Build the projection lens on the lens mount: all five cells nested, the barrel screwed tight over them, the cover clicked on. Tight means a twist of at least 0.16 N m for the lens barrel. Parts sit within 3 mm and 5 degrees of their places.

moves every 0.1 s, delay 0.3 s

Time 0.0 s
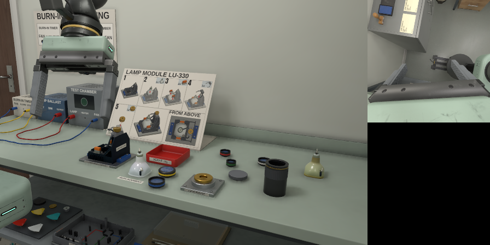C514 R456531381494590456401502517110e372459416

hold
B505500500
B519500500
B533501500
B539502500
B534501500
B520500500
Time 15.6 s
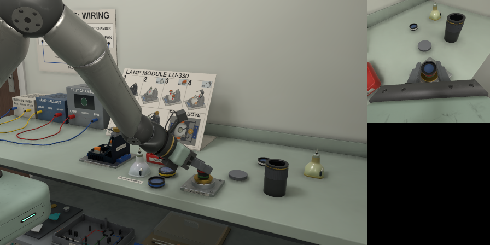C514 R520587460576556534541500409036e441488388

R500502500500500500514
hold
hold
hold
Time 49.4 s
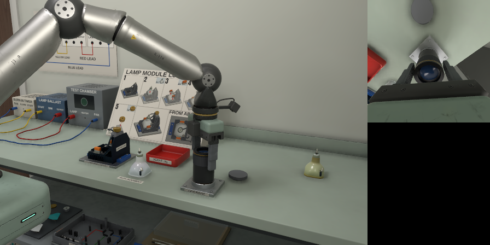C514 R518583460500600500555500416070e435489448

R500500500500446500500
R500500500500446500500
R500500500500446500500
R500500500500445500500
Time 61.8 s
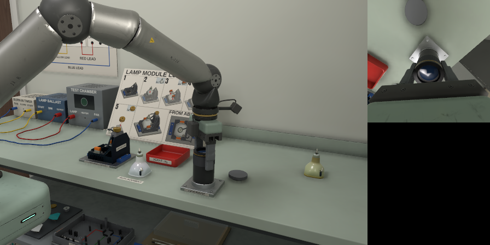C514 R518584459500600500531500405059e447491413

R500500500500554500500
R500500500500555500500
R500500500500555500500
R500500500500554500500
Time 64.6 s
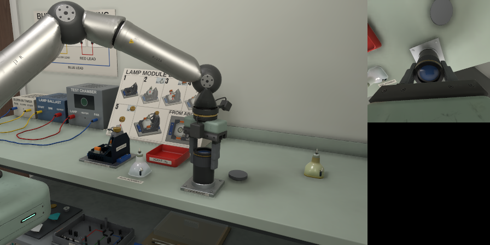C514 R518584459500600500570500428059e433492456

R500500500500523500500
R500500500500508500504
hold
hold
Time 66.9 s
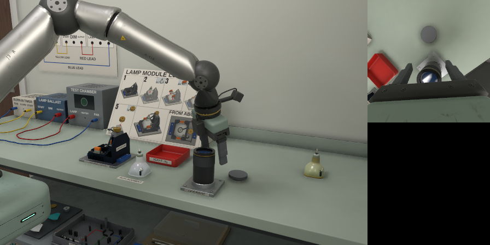C514 R526578464518595527548516414082e432487450

R511498506508486492500e511503486
R511498506509486492500e512505486
R510498506509486491500
R510498505509486491503
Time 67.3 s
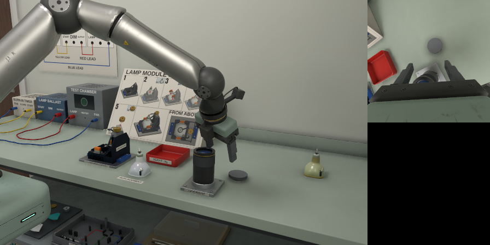C514 R531577466522588543568518429077e436486443

R509498505509486492500
R509499505509486492495
R508500505509486492500
R508500505509486491500
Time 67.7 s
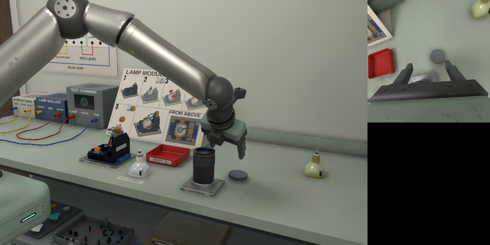C514 R535576469521578559584517448080e441489436

R507501504509486491500
R506501504509486492500
R505501504509486492500
R507506504508488493500
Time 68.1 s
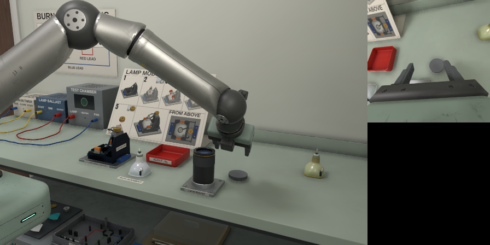C514 R539576471516567573595510469075e448494429

R510514504506491494500
R510520504504494496500
R507521503
R503516502
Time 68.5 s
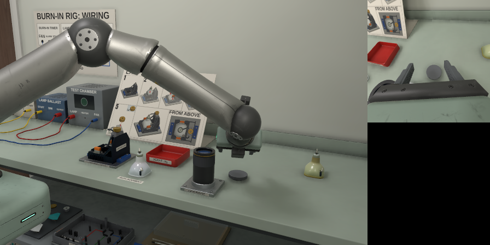C514 R542578473508556583599502489075e456503424

R501508500
R500502499500500500500
hold
hold
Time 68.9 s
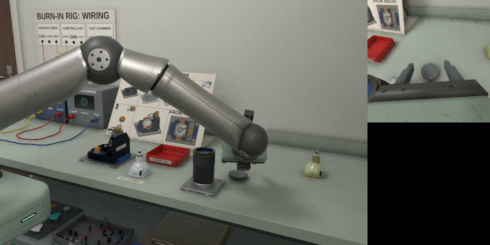C514 R544586474506553584600500493075e461512423

R500506505
R501513509e503509508
R501518509
R500518506
R500516502
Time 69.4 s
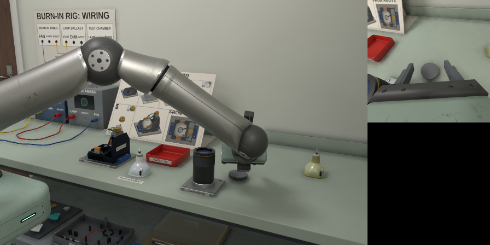C514 R544587474506553584600500493075e461513423

R500511501
R500506500
hold
hold
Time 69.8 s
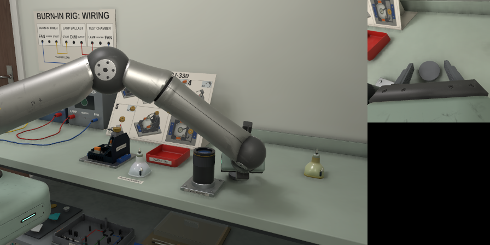C514 R545595477506553584600500493075e463517425

R500500500500500500469
hold
hold
hold
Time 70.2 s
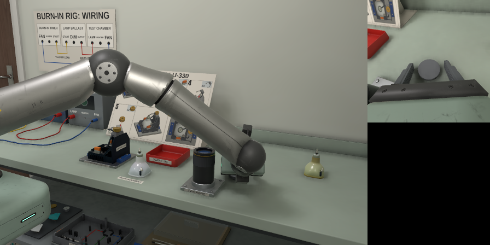C514 R545596477506553584600500493075e463518425

R500498500
R500493500
R500485500
R500475500
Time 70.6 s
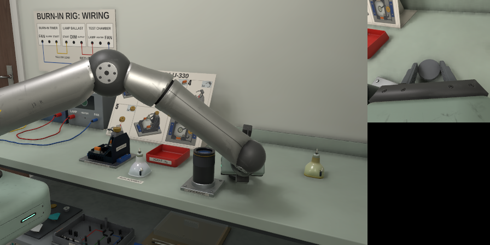C514 R545596477506553584600500493054e463518425

R500466500
R499457500
R499453500
R495458497500503500500e483472502
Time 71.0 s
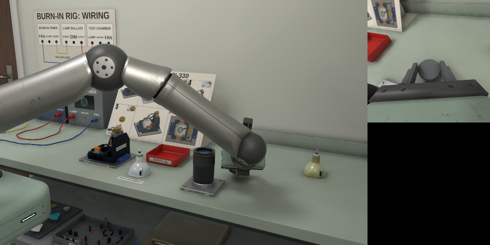C514 R545590477506553584600500493054e462515425

R491468494500507500500
R486481492500512500500
R483493489500516500500
R480498488500517500500
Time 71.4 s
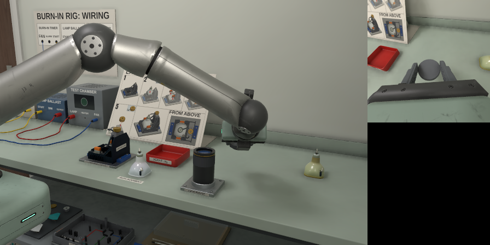C514 R544571477508554584600500491054e456504425

R480499487500517500500
R480500487500517501500
R479500486499517501500
R479500486499517500500
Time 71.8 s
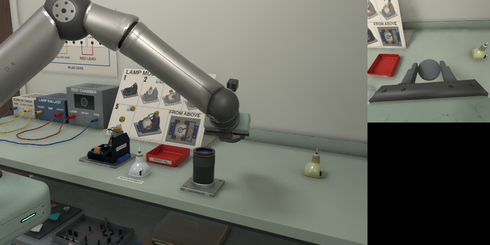C514 R536566472526553581595500469054e444488424

R479500487500517500500
R482501488500516500500
R485502489500514500500
R489504492500509501500
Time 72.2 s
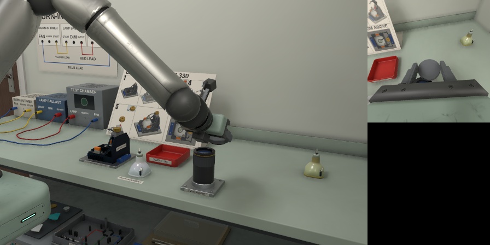C514 R527566466547553571584500445054e431476422

R492505495499505501500
R496504498
hold
hold
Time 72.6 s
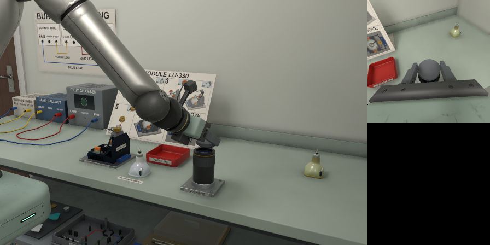C514 R520567461560553560571500429054e422471422

hold
R500503500
R500507500
R500508500
R500507500
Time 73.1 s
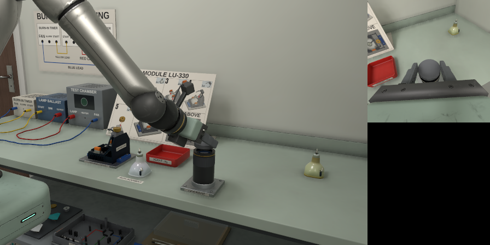C514 R519568461560554558569500428054e421471422

R500506500
R500506500
R500507500500500500500
hold
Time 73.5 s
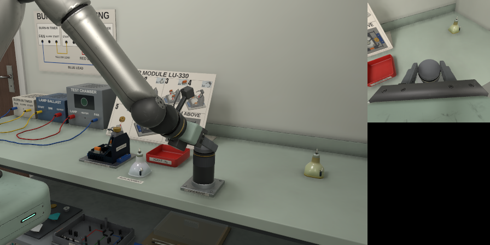C514 R519571461560554558569500428054e423472423

R500503500
R500499500
R500498500
hold
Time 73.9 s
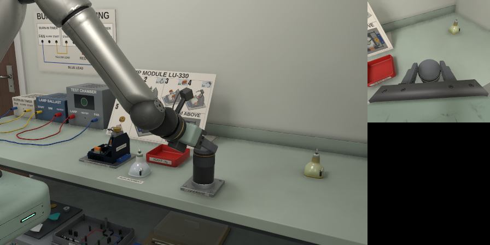C514 R519571461561553559570500428054e424472423

hold
R500498500500500500515
hold
hold
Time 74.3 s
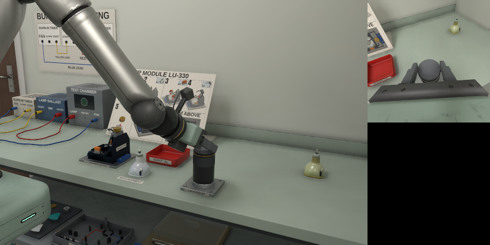C514 R519571461561554559570500428054e423472423

hold
R499495499
R497484497
R491475492
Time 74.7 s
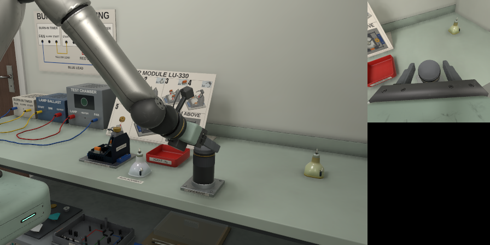C514 R519570461561553559570500428069e423472422

R484471485
R483474483
R486481486
R492489492
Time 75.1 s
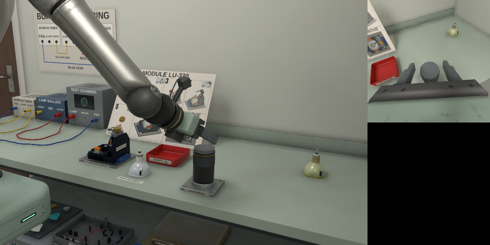C514 R516562458561553559569500428069e418469420

R496495497
hold
hold
R505510504500500500503
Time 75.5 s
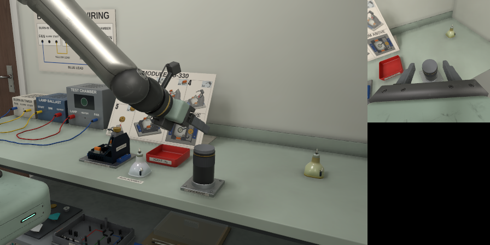C514 R511555453561553559569500428069e408464416

R509521508500500500508e520509510
R514531513
R515537516500500500503
R515540514
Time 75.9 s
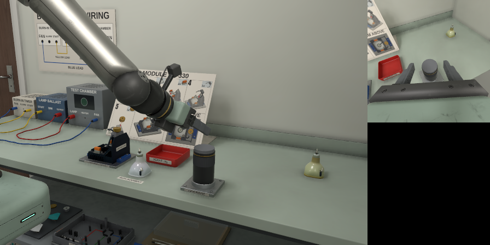C514 R512558454561554559569500428077e409464417

R512539511
R506531506
R502521502
R500510500
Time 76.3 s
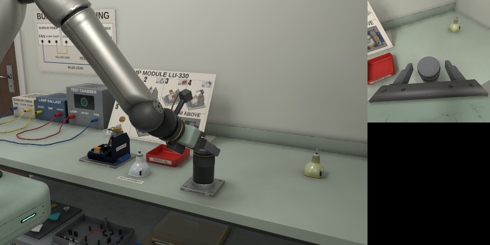C514 R519574460560554559570500428080e423472423

hold
hold
R500500500500500500495
hold
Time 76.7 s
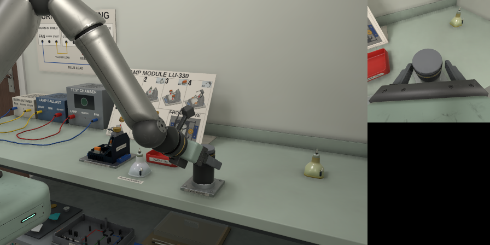C514 R520582461561554559570500428080e431477426

R500500500500500500495
hold
R500500500500500500495
hold
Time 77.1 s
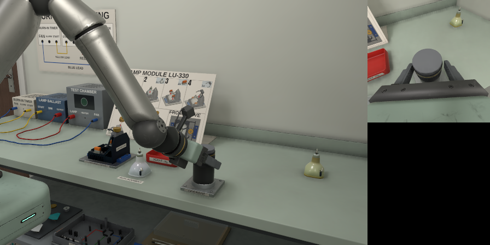C514 R520582461561554559570500428070e431477426

R500500500500500500495
hold
R500500500500500500495
hold
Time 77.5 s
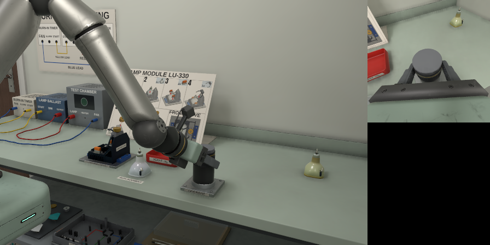C514 R520582461561554559570500428060e431477426

R500500500500501500500
R501500499500506500500
R501500499500512500495
R501500498500515500500
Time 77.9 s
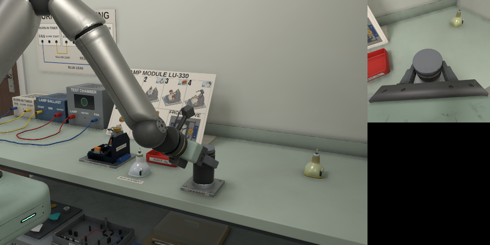C514 R520582462561553559570500428058e431477426

R500500498500515500500
R500500498500513500500
R501500498500512501500
R501500499500508501504
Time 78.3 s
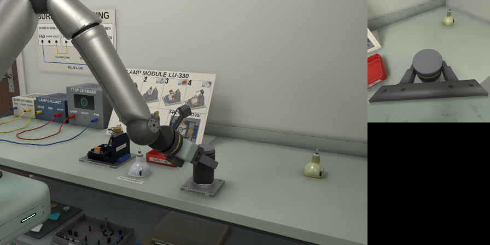C514 R520582461569553548557500418059e429476429

hold
hold
R502500500500501500522
hold
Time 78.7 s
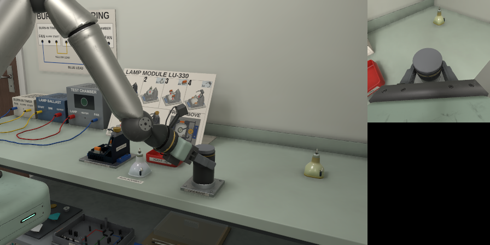C514 R520582461575554539546500411058e425476434

hold
hold
R499499500
R494493497
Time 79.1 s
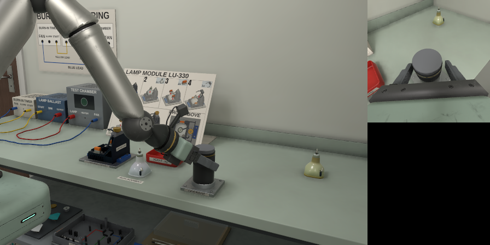C514 R520582461575554539546500411080e425476434

R488486494
R481477490
R477471488
R476469488
R479472490
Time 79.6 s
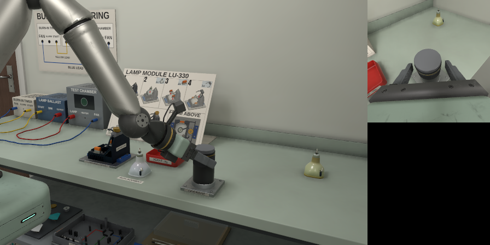C514 R518579459575554538546500411080e422473432

R484478492
R489485494
R495493497
hold
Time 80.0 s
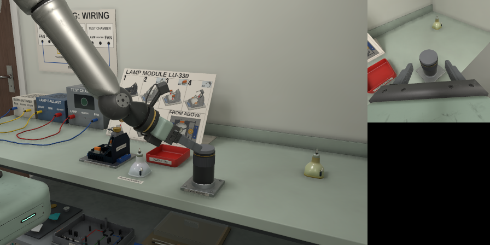C514 R508566454575554538546500411080e407465424

hold
hold
hold
hold
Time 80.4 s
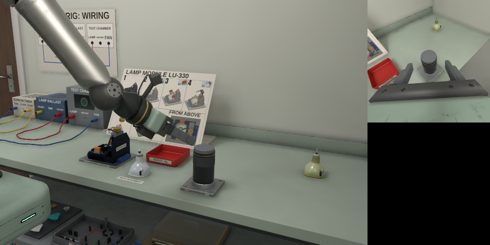C514 R505562453575554538546500411080e402463421

hold
hold
hold
hold
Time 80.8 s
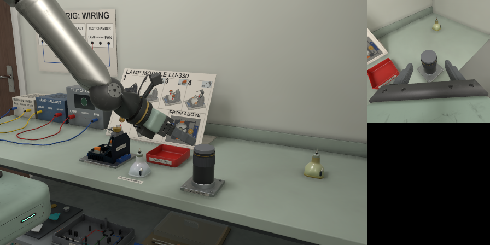C514 R505562453575554538546500411080e402463421

hold
hold
hold
hold
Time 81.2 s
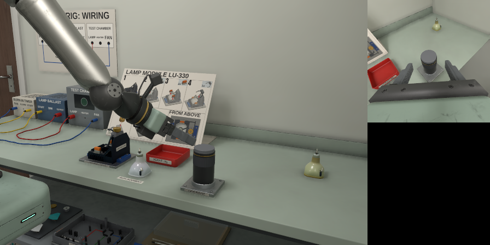C514 R505562453575554538546500411080e402463421

done
